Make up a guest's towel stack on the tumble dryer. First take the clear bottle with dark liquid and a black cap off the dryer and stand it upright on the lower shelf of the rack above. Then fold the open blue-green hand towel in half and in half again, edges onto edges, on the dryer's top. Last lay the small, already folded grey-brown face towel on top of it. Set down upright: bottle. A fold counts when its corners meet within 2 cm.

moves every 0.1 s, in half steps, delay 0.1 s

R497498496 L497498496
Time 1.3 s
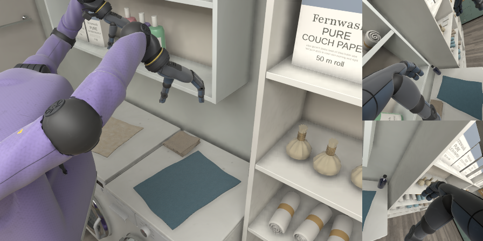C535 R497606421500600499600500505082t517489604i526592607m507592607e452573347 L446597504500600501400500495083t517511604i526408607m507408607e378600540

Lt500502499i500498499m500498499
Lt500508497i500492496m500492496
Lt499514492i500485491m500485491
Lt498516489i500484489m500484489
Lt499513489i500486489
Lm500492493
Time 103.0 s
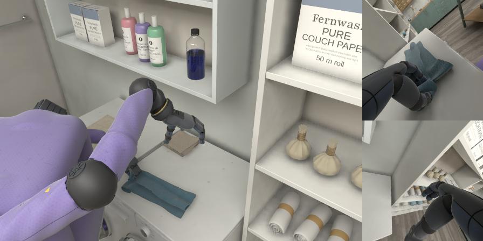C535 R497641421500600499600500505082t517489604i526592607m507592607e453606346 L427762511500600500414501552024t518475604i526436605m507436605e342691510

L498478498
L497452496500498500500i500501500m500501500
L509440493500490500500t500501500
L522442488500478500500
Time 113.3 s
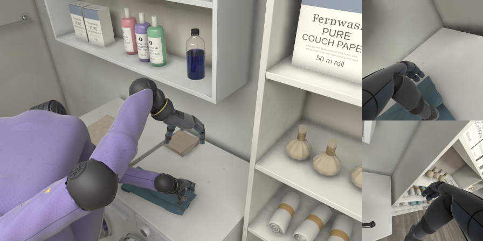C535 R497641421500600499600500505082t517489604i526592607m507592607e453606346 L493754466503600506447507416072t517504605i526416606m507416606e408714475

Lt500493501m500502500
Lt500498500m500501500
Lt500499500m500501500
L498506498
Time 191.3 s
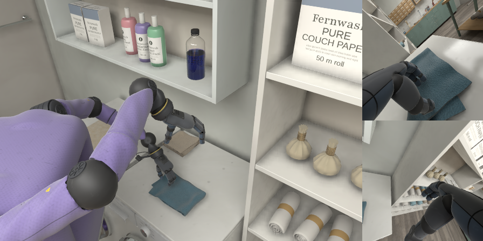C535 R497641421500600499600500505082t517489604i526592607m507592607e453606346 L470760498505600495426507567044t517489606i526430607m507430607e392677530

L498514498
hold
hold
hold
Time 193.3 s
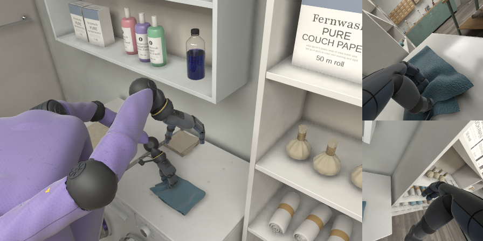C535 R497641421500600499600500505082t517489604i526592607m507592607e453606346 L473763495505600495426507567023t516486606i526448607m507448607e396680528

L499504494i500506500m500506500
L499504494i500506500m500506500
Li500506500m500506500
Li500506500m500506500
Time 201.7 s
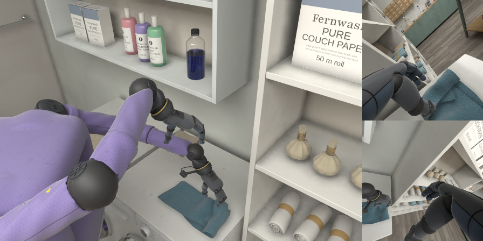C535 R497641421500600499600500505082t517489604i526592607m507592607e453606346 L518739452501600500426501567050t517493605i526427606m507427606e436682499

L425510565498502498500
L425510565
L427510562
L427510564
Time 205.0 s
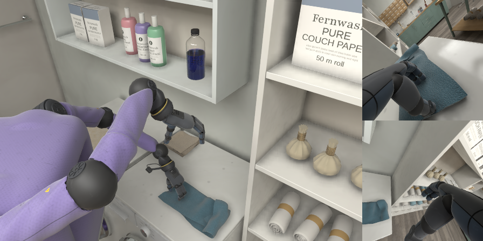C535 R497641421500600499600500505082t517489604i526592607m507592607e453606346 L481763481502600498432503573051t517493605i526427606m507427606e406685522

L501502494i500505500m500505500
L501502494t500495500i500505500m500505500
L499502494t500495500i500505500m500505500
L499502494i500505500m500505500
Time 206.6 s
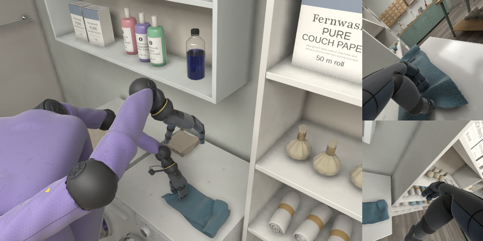C535 R497641421500600499600500505082t517489604i526592607m507592607e453606346 L485763478502600498432503573025t516489605i526449606m507449606e408686520

L499502494i500505500m500505500
L499502494i500505500m500505500
L499504494i500505500m500505500
L499504494i500505500m500505500
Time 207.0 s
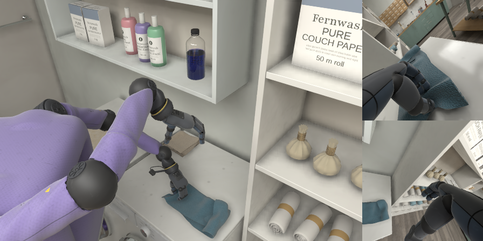C535 R497641421500600499600500505082t517489604i526592607m507592607e453606346 L485763477502600498432503573020t517490605i526454606m507454606e409686519

Li500505500m500505500
Lt501487499i500503498m500502499
Lt502474496i500511494m500506497
Lt503462490i500518488m500510494
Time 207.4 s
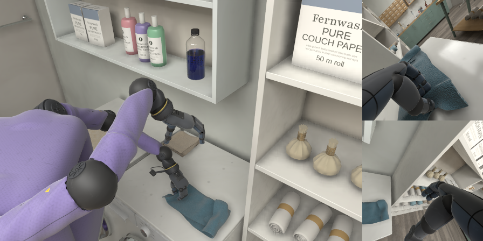C535 R497641421500600499600500505082t517489604i526592607m507592607e453606346 L486763476502600498432503573015t517488605i526458606m507458606e410687519

Lt504463488i500520487m500511494
Lt504465487i500521487m500512494
Lt504466487
Lt504465486i500521486
L495504497t504464486
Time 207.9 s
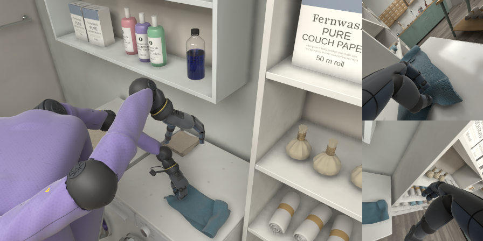C535 R497641421500600499600500505082t517489604i526592607m507592607e453606346 L486763476502600498432503573006t517481605i526460606m507460606e410687519

Lt504463486
hold
Lm500512493
Lt504463485
L495500497
L495484497
L495464497500502500500
L499448496
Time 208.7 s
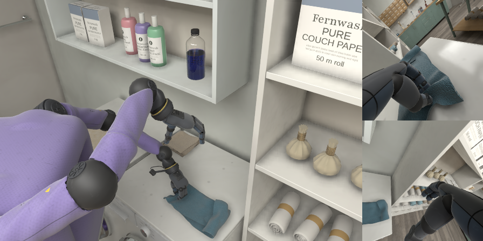C535 R497641421500600499600500505082t517489604i526592607m507592607e453606346 L486762476502600498432503573005t517480606i526460606m507460606e409686519

L505440491
L512434484
L517428481
L521420478500498502500
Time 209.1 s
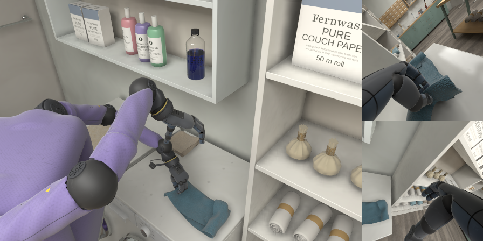C535 R496641421500600499600500505082t517489604i526592607m507592607e453606346 L487750475502600498432503573005t517480606i526460606m507460606e410681522

L523416478500496502500
L525412482e527470502
L525408482500496502500
L527408481502494502500
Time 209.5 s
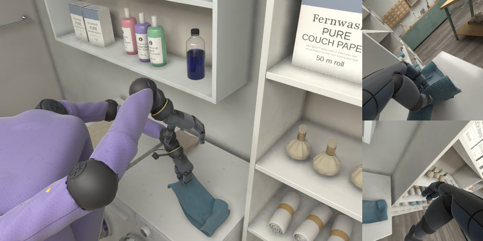C535 R497641421500600499600500505082t517489604i526592607m507592607e453606346 L493732471502600498431502572005t517480606i526460606m507460606e414675524

L527408479502494502500
L527408479
L527410479500496500500
L527412481
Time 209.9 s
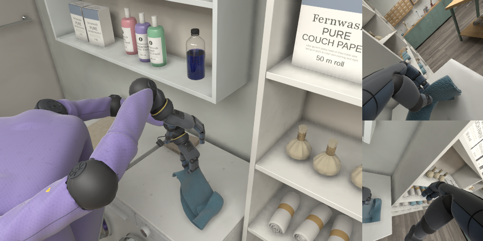C535 R497641421500600499600500505082t517489604i526592607m507592607e453606346 L499712467500600499428501569005t516480606i526460606m507460606e421670522

L525412480502498500500
L523416480
L525416478
L525416478
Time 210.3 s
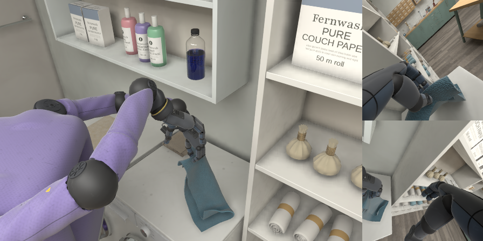C535 R497641421500600499600500505082t517489604i526592607m507592607e453606346 L506694463501600500426501568005t516480606i526460606m507460606e428664518

L523416478e540460473
L523416480e540456471
L519424481
L510454486
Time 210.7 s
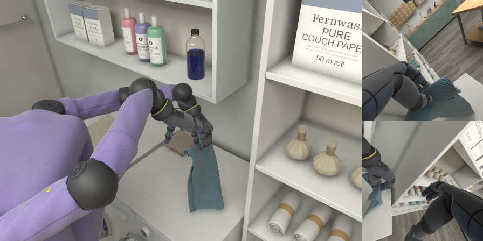C535 R497641421500600499600500505082t517489604i526592607m507592607e453606346 L512675459500600500426501567005t516480606i526460606m507460606e437656513

hold
hold
hold
hold
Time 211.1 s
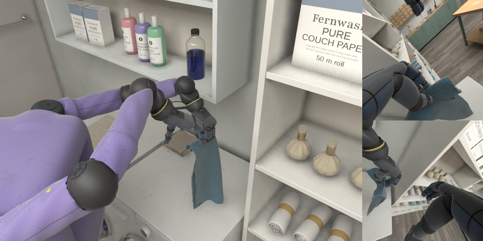C535 R497641421500600499600500505082t517489604i526592607m507592607e453606346 L513670457500600500426501567005t516480606i526460606m507460606e439653511

hold
hold
hold
hold
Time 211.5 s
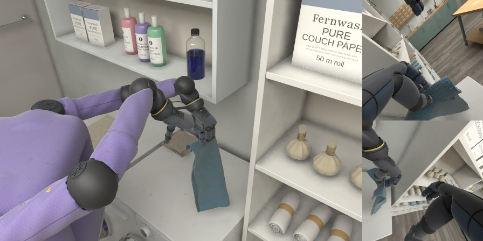C535 R497641421500600499600500505082t517489604i526592607m507592607e453606346 L513670457501600500426501567005t516480606i526460606m507460606e439653511

hold
hold
hold
hold
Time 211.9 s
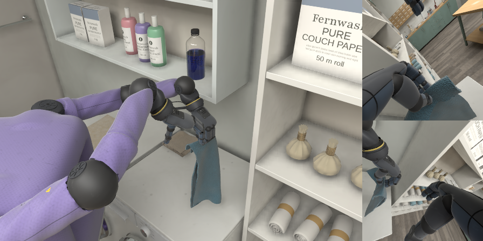C535 R497641421500600499600500505082t517489604i526592607m507592607e453606346 L513670457501600500426501567005t516480606i526460606m507460606e439653511

hold
hold
hold
hold
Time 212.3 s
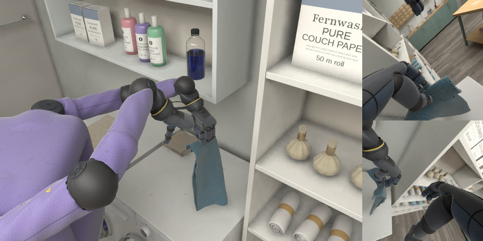C535 R497641421500600499600500505082t517489604i526592607m507592607e453606346 L513670457501600500426501567005t516480606i526460606m507460606e439653511

hold
hold
hold
hold
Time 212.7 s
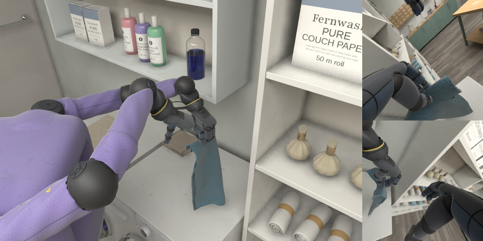C535 R497641421500600499600500505082t517489604i526592607m507592607e453606346 L513670457501600500426501567005t516480606i526460606m507460606e439653511

hold
hold
hold
hold
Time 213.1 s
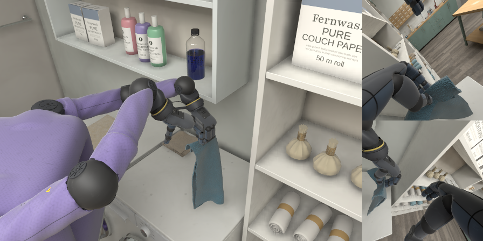C535 R497641421500600499600500505082t517489604i526592607m507592607e453606346 L513670457501600500426501567005t516480606i526460606m507460606e439653511

hold
hold
hold
hold
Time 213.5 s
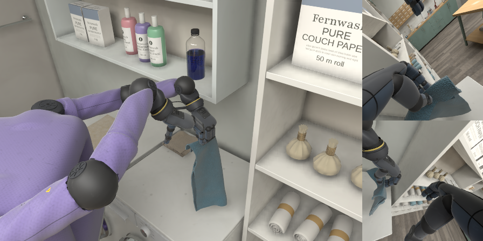C535 R497641421500600499600500505082t517489604i526592607m507592607e453606346 L513670457501600500426501567005t516480606i526460606m507460606e439653511

hold
hold
hold
hold
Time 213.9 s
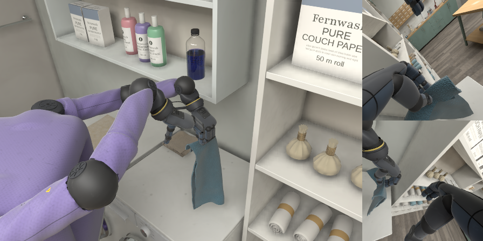C535 R497641421500600499600500505082t517489604i526592607m507592607e453606346 L513670457501600500426501567005t516480606i526460606m507460606e439653511

hold
hold
hold
hold
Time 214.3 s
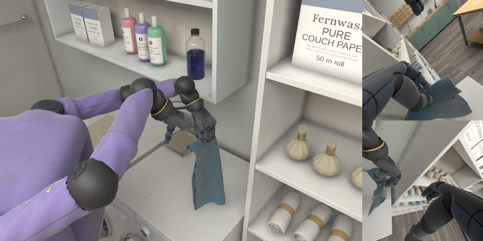C535 R497641421500600499600500505082t517489604i526592607m507592607e453606346 L513670457501600500426501567005t516480606i526460606m507460606e439653511

hold
hold
hold
hold
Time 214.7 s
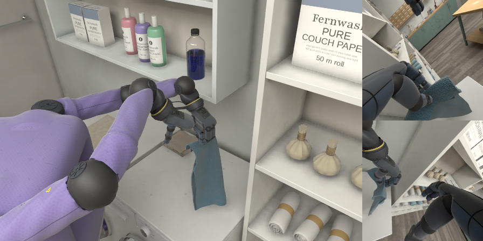C535 R497641421500600499600500505082t517489604i526592607m507592607e453606346 L513670457501600500426501567005t516480606i526460606m507460606e439653511

hold
hold
hold
hold
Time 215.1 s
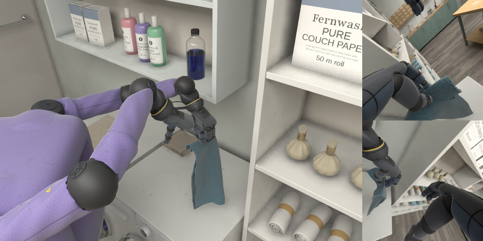C535 R497641421500600499600500505082t517489604i526592607m507592607e453606346 L513670457501600500426501567005t516480606i526460606m507460606e439653511

hold
hold
hold
hold
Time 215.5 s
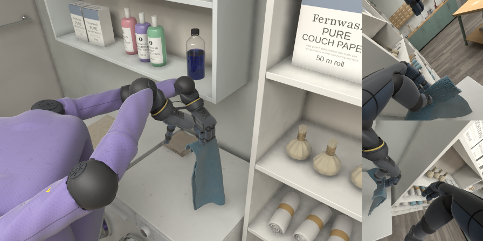C535 R497641421500600499600500505082t517489604i526592607m507592607e453606346 L513670457501600500426501567005t516480606i526460606m507460606e439653511

hold
hold
hold
hold
hold
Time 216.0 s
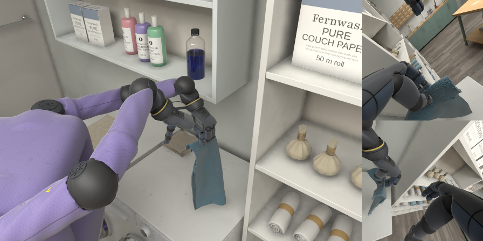C535 R497641421500600499600500505082t517489604i526592607m507592607e453606346 L513670457501600500426501567005t516480606i526460606m507460606e439653511

hold
hold
hold
hold
L492506501500484500500
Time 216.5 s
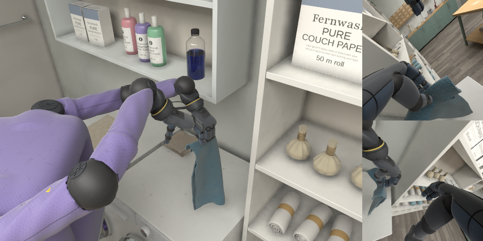C535 R497641421500600499600500505082t517489604i526592607m507592607e453606346 L513670457501600500426501567005t516480606i526460606m507460606e439653511

L487516506500468500500
L483522511500464500500
L480522513500466502500
L474524516500474502500
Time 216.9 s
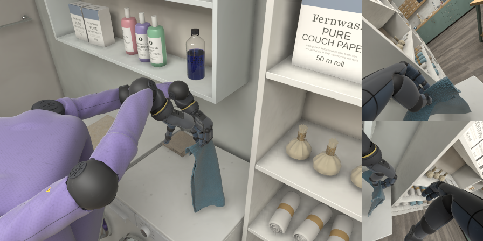C535 R497641421500600499600500505082t517489604i526592607m507592607e453606346 L511674459501600499413501550005t515480606i526460606m507460606e436655514

L469526523502486500500
L466526526502494500500
L464526526
L464526528
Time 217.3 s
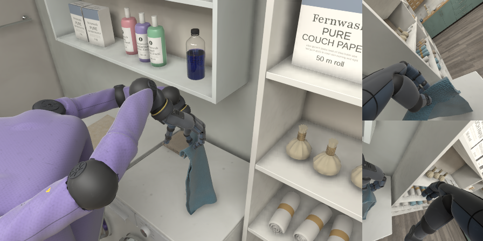C535 R497641421500600499600500505082t517489604i526592607m507592607e453606346 L504681465501600500409500541005t514480605i526460606m507460606e429657520

L464528530500502500500
L462532530500504500500
L460536531500506500500
L459538533500506500500
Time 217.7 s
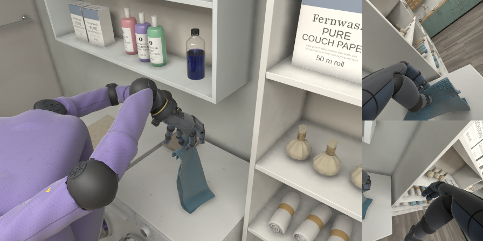C535 R497641421500600499600500505082t517489604i526592607m507592607e453606346 L497688472501600500410501543005t514480605i526460606m507460606e419659527

L459540533500508500500
L459540533500508502500
L459542533500508502500
L459542533500508500500
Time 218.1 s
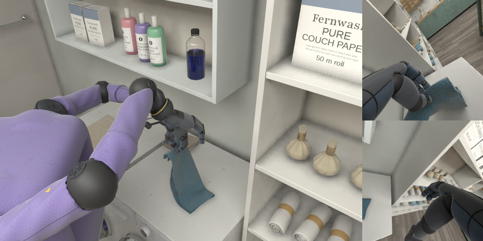C535 R497641421500600499600500505082t517489604i526592607m507592607e453606346 L488698480500600500412500548005t515480606i526460606m507460606e408659533

L459542533500508500500
L459540533500508500500
L459542533500508500500
L459542533500510500500
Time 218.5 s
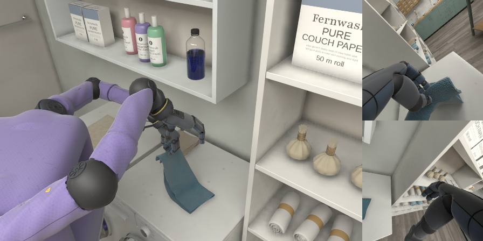C535 R497641421500600499600500505082t517489604i526592607m507592607e453606346 L479708488500600500416500554005t515480606i526460606m507460606e397656537

L459542533500510500500
L459542535500510500500
L459542535500510500500
L459542533500508500500
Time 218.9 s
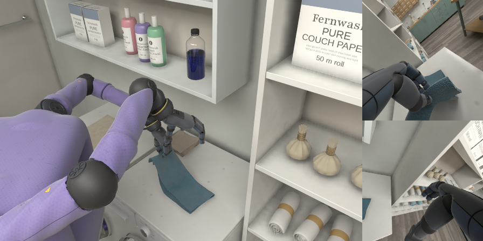C535 R497641421500600499600500505082t517489604i526592607m507592607e453606346 L470718496500600500420500560005t516480606i526460606m507460606e389652539

L459542533500508500500
L459542533500510500500
L463538532502510500500
L477522518
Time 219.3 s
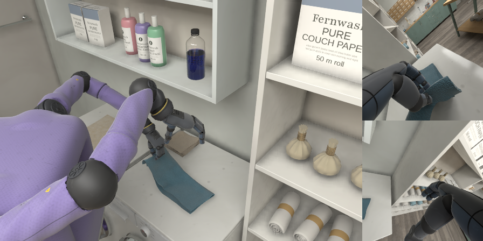C535 R497641421500600499600500505082t517489604i526592607m507592607e453606346 L461728504500600499425500566005t516480606i526460606m507460606e384649539

hold
L498498498
hold
L497496496
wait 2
